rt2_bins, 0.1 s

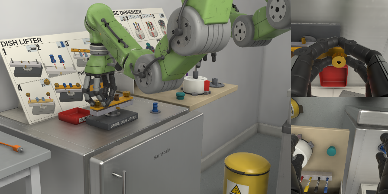R 355 -394 173, 0 0 -100, 0 100 0, 126, tips 18 -74 147, 18 74 147, -18 74 147, -18 -74 147. L 504 31 92, 0 0 -100, 11 99 0, 0, tips 19 3 146, 18 -7 146, -18 -18 146, -18 17 146. Base. Camera -214 927 422, 51 -82 -27, -85 -53 1

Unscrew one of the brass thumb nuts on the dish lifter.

0 128 128 128 128 128 128 0 128 128 128 128 128 128 128 128 128 128 128 128 128 127 128 128 127 138 255 128 128 128 128 128 128 128 128 128 128 128 128 128 128 128
